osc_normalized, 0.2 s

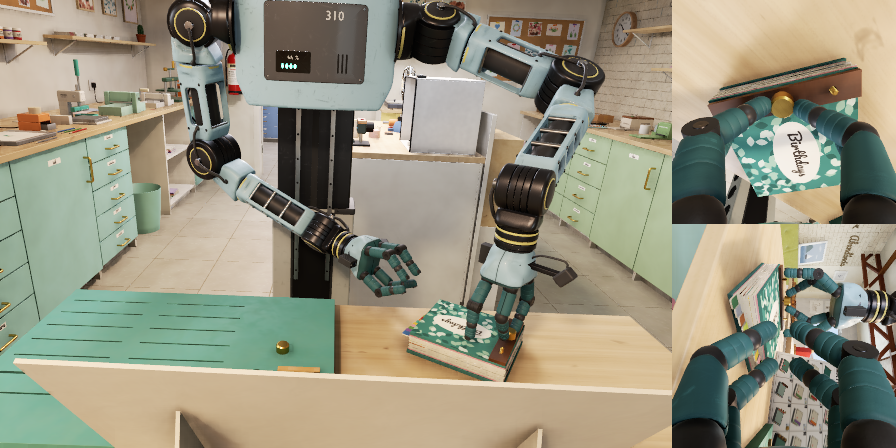R 299 187 69, 68 73 -12, 7 10 99, 9, tips 18 -13 131, 19 13 131, -19 13 131, -19 -13 131. L 430 317 61, 0 0 -100, 69 -72 0, 16, tips 16 15 131, 19 -18 131, -19 -56 131, -19 56 131. Base. Camera 1062 39 441, -94 2 -33, 0 100 4

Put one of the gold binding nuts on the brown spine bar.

[0.000, 0.000, 0.000, 0.000, 0.000, 0.000, 0.83, 0.000, 0.000, 0.000, 0.000, 0.000, 0.000, 0.000, 0.000, 0.000, 0.000, 0.000, 0.000, -0.011, 0.025, -0.001, -0.001, 0.001, -0.385, 0.98, 0.000, 0.000, 0.000, 0.000, 0.000, 0.000, 0.000, 0.000, 0.000, 0.000, 0.000, 0.000, 0.000, 0.000, 0.000]
